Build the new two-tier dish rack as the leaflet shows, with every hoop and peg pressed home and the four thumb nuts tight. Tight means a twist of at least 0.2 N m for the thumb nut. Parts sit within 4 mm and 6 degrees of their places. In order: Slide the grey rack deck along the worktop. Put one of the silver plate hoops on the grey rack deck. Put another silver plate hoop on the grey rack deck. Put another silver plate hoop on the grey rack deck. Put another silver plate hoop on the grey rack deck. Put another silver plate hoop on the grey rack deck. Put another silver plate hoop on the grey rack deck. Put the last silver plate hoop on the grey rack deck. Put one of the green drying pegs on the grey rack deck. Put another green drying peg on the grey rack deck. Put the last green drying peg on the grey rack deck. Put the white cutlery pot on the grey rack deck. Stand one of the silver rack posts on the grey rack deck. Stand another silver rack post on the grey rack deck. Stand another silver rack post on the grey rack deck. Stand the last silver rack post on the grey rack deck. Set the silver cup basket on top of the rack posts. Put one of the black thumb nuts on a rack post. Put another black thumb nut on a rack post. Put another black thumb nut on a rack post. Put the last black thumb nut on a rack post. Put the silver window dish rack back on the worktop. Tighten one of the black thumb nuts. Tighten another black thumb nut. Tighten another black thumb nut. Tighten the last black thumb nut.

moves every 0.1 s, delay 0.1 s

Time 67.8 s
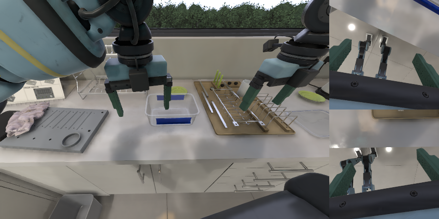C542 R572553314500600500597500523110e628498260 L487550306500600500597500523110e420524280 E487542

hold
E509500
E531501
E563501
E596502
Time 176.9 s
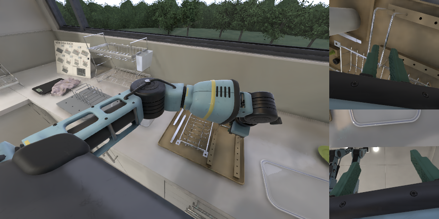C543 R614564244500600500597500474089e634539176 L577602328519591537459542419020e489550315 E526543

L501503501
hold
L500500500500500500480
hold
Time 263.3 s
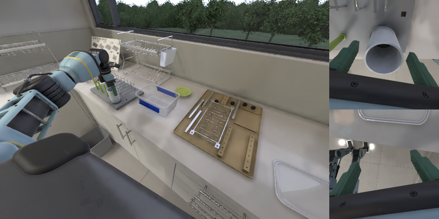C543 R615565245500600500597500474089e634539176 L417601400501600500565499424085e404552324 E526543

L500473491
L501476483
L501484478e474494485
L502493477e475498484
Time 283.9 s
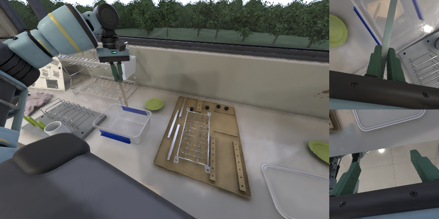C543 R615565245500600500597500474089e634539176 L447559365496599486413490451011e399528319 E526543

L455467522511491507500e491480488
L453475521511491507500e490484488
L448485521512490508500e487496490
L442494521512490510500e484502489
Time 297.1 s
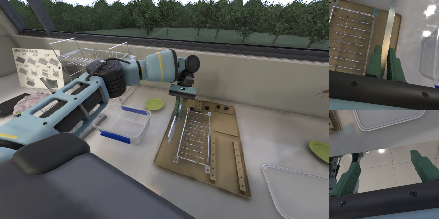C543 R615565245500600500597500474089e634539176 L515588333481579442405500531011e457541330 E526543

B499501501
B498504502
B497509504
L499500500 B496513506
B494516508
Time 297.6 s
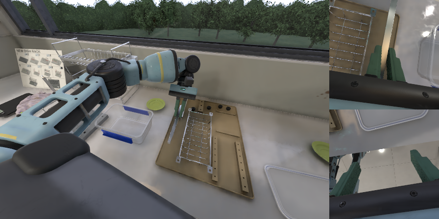C543 R614565245500600500597500474089e634539176 L515588333480579442405500531011e458541330 E526543

B492519509
B491521510
B490524512
B489527513
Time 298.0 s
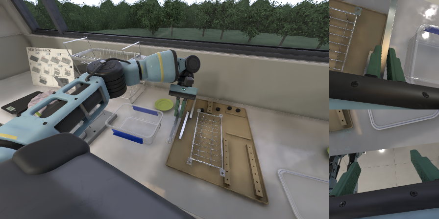C543 R615565245500600500597500474089e635539176 L515588333481579442405500531011e459541330 E526543

B489530514
B488532515
B487533516
B486534517
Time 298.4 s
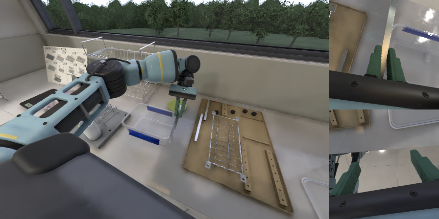C543 R615565245500600500597500474089e636539175 L515588333481579442405500531011e460541330 E526543

B485536518
B485537518
B485537518
B485538518
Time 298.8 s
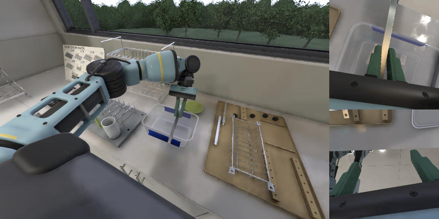C543 R615565245500600500597500474089e636539175 L515588333481579442405500531011e460541330 E526543

B485538518
B485537518
B485536518
B486535517
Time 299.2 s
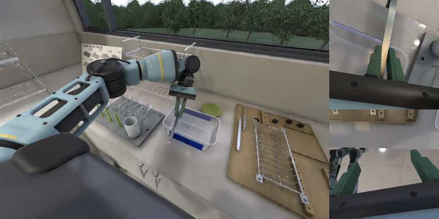C543 R615565245500600500597500474089e636539175 L515588333481579442405500531011e460541330 E526543

B487534516
B487532516
B488530515
B489528514
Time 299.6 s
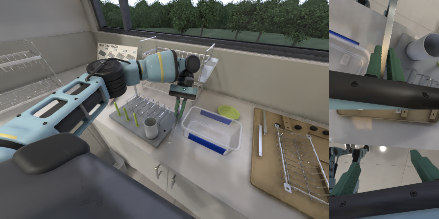C543 R615565245500600500597500474089e636539175 L515588333481579442405500531011e460541330 E526543

B490525512
B491523511
B492520509
B493516508
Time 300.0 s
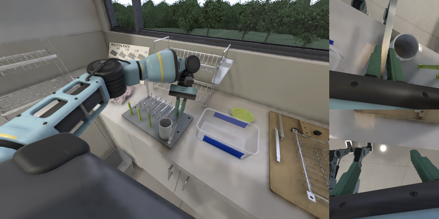C543 R615565245500600500597500474089e635539176 L515588333481579442405500531011e459541330 E526543

B495513507
B497510505
B498506503
hold
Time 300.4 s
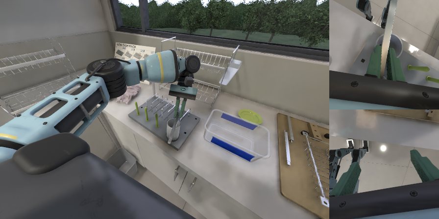C543 R615565245500600500597500474089e634539176 L515588333481579442405500531011e458541330 E526543

hold
hold
hold
hold
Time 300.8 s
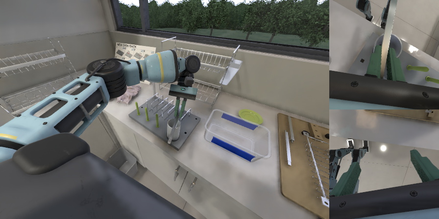C543 R615565245500600500597500474089e634539176 L515588333481579442405500531011e457541330 E526543

hold
hold
hold
hold
hold
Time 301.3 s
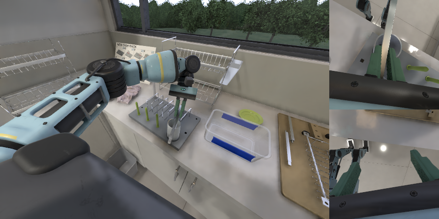C543 R615565245500600500597500474089e634539176 L515588333481579442405500531011e457541330 E526543

hold
hold
hold
L494496505504501497500
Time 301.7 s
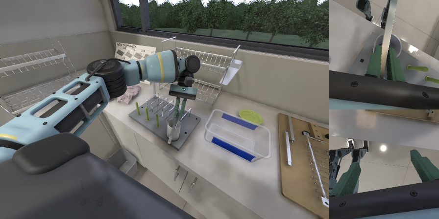C543 R615565245500600500597500474089e634539176 L515588333481579442405500531011e457541330 E526543

L488491511509502494500
L481486518514502491500
L475483522517503489500
L473480526519504487500e449481498
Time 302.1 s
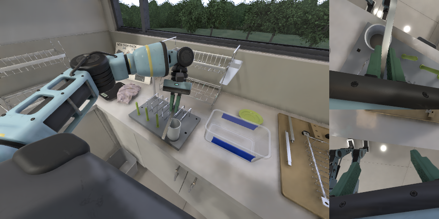C543 R615565245500600500597500474089e634539176 L509583339488589456406504534011e448537331 E526543

L473478528520504486500e449483495
L472477528521503486500e448489492
L472477528521503487500e449493489
L472476529521504487500e453495487
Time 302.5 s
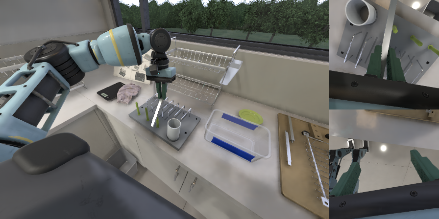C543 R615565245500600500597500474089e634539176 L496574351507599487410512542011e425531330 E526543

L472477529520504487500e452501484
L474477526520504487500e455503482
L476479524519503488500e460504482
L480483522516502490500
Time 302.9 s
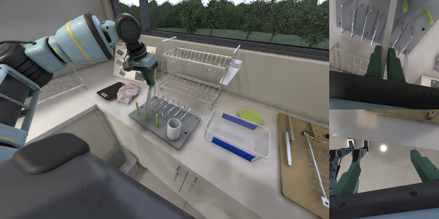C543 R615564245500600500597500474089e634539176 L484564363527595517416514552011e405530323 E526543

L483489519514502493500
L483493518515502494500
L481496519516502493500
L479501519516501493500
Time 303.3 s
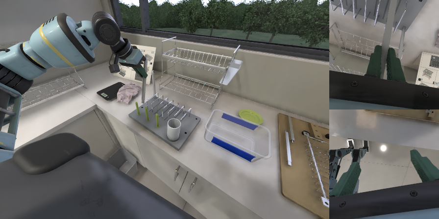C543 R615565245500600500597500474089e634539176 L476559372538585537419511558011e392533316 E526543

L478508519517501494500
L479520519517501494500
L480530518515501495500
L485536512511501496500
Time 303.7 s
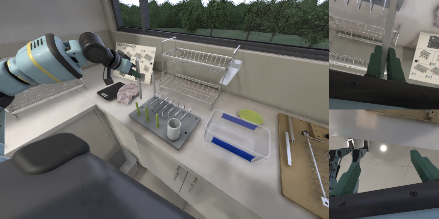C543 R615565245500600500597500474089e634539176 L467565381546569556421503561011e381540308 E526543

L491538506507501497500
L497535502503500499500
L499528501
L500515500500500500500
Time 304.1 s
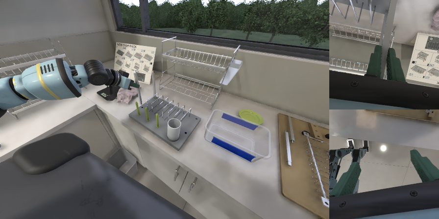C543 R615565245500600500597500474089e634539176 L464581383549562562421500562011e376545303 E526543

hold
hold
L500500500
hold
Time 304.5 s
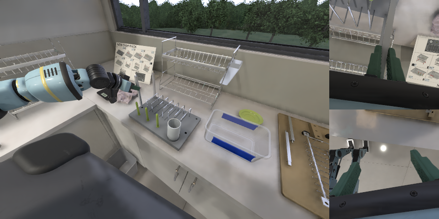C543 R615565245500600500597500474089e634539176 L463583383549562562421500562011e376546303 E526543

hold
L501503501
L502505502501500500500
L502503502
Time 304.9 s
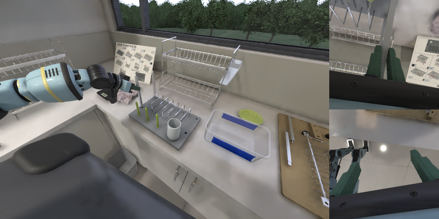C543 R615565245500600500597500474089e634539176 L464584384549562562421500562011e376546303 E526543

hold
hold
hold
hold
hold
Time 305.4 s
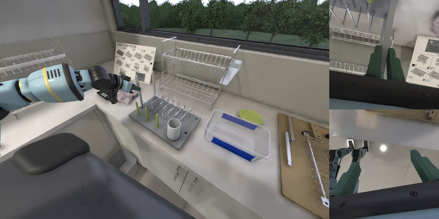C543 R615565245500600500597500474089e634539176 L464585384549561562421500562011e376546303 E526543

L499500500
hold
hold
hold
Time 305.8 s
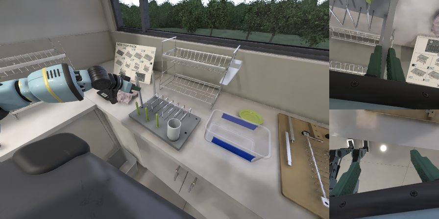C543 R615565245500600500597500474089e634539176 L464585384549561562421500562011e376546303 E526543

L501503499
L502506498
L501507498500499500500
L500506499
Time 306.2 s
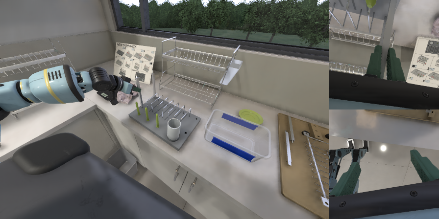C543 R615565245500600500597500474089e634539176 L464586384549561562421500562011e376547303 E526543

hold
L500501500499500499500
L500500500
hold
